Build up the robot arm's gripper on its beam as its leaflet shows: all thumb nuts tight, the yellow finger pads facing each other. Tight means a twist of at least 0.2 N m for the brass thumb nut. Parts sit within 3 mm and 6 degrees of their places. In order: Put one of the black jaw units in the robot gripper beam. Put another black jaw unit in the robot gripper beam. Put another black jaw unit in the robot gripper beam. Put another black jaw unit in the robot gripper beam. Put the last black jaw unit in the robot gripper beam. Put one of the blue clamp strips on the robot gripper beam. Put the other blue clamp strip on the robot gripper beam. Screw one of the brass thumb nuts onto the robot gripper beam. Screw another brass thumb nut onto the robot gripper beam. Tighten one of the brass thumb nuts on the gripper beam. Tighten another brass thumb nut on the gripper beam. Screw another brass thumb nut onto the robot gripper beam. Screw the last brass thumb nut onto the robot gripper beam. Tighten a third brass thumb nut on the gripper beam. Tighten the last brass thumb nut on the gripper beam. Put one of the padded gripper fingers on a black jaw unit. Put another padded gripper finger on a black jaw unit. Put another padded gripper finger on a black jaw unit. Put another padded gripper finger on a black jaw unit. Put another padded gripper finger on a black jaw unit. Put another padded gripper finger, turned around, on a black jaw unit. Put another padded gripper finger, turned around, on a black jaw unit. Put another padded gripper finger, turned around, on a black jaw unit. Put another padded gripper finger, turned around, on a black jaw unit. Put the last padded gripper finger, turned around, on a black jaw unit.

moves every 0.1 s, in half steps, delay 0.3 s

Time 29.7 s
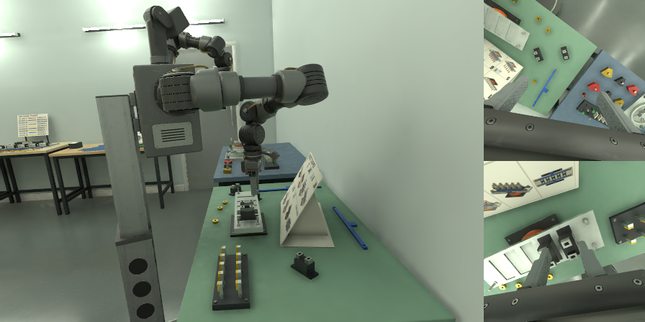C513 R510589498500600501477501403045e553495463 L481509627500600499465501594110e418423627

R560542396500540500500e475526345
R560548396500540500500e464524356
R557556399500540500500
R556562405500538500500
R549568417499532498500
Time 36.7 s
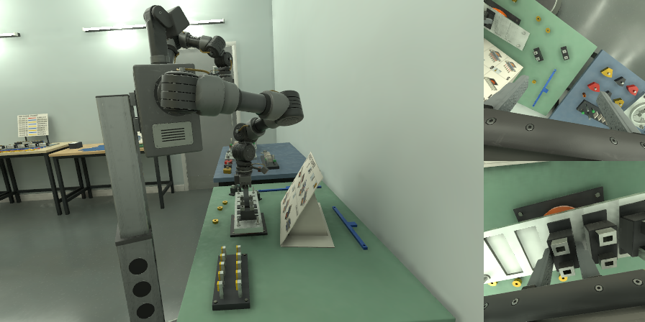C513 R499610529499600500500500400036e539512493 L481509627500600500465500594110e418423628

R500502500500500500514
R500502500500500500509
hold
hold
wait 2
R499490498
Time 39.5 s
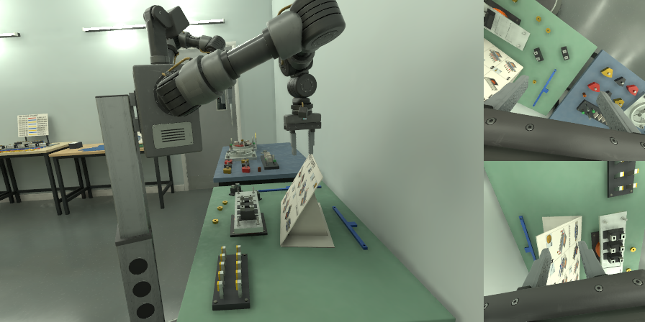C513 R549549475500600500400500497045e545460418 L481509627500600500465500594110e418423627

hold
hold
hold
L497500505
R500500500 L491500513499500498500
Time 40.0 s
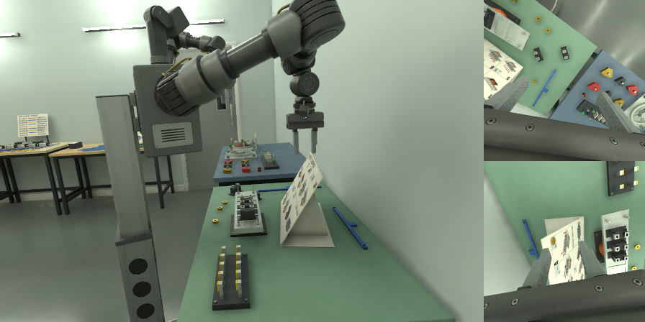C513 R550549474500600500400500501045e544460417 L481509627500600500465500594110e418423627

L485500519498500494500
L478502527498500492500
L470506533498500492500e454516515
L465510539495502491500e448520515
L461514540495502489500e439528519
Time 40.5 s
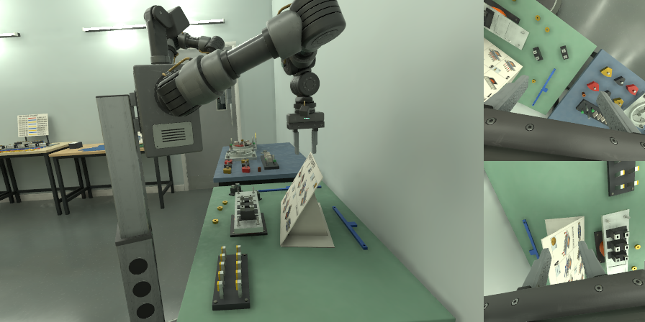C513 R550549474500600500400500500045e544460417 L480509629502600499465501594110e415424629

L459522541495502489500e434538525
L456530542494504487500e431548530
L455540538492508486500e428558531
L455550531492512486500
L460562522489514484500
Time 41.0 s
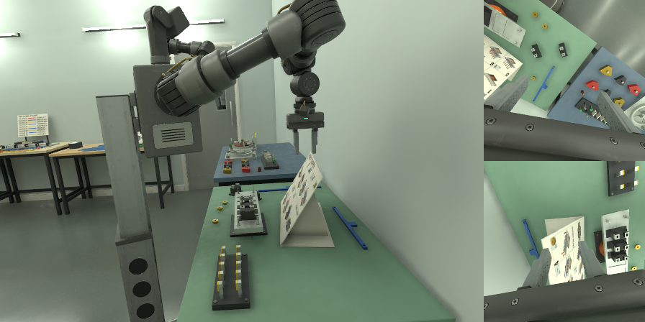C513 R550549474500600500400500500045e544460417 L471512639511599495467508594110e400431634

L470572511489518484500
L481582499489522482500
L492586486489526482500e466604534
L504590472489532482500e484616538
L519592457489538482500e501618539
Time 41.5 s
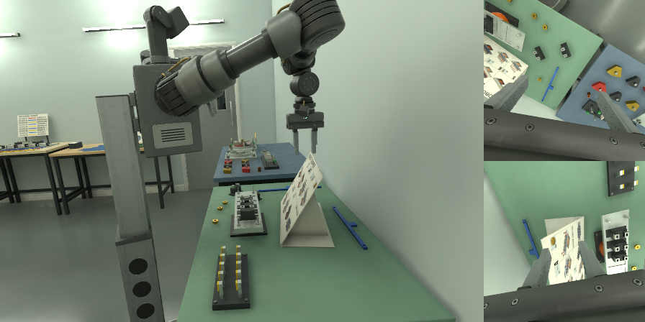C513 R550549474500600500400500500045e544460417 L460526646524596484480521596110e383450643

L532590443491544482500e519612536
L544584429495550481500e539608535
L554578418498554478500e557604532
L559566413500558477500
L561558406502562479500e588578525
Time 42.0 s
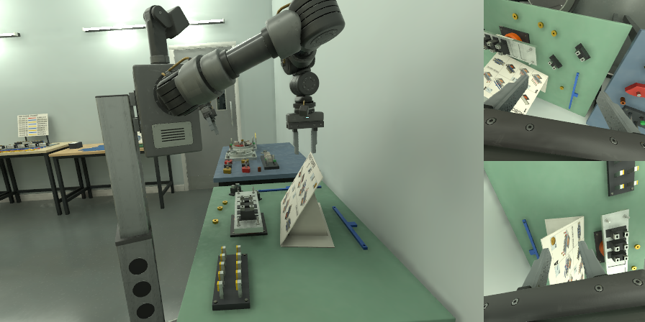C513 R550549474500600500400500500045e544460417 L463549638531589465514532594110e380479652

L557548407507564479500e599562520
L556538410511568478500e610540515
L548532414514570477500e615524509
L542524422517570479500e617510502
L535520434521568479500e615494497
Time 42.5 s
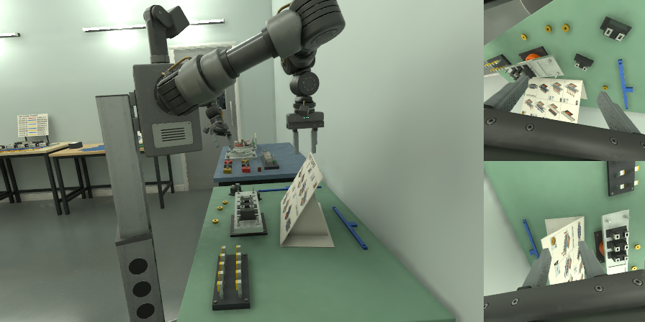C513 R550549474500600500400500500045e544460417 L477566615525583450566523572110e399501659

L529516448524566483500e614478491
L525512462527564484500e604466485
L520508476527562486500e598454481
L516504489528558488500e588448479
L515502500528554490500e580446473
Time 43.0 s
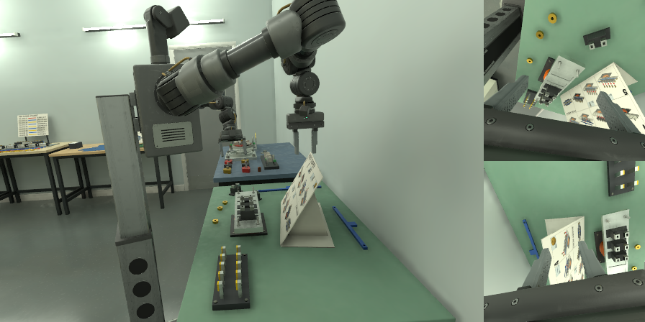C513 R550549474500600500400500500045e544460417 L488573596509588454598500520110e429503659

L513498509528550490500e570442470
L511494518527544492500e560442469
L508492523526540495500e547446474
L507492523524534495500e539452475
L508490523522528496500e533454476
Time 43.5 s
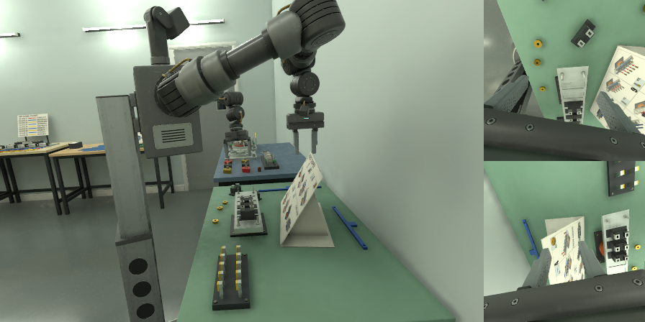C513 R550549474500600500400500500045e544460417 L493574594501597475594491467110e451490653

L508490521518522499500e529462477
L505492519515518500500e518470484
L504494515510512499500e511476489
L503496510506506498500
hold
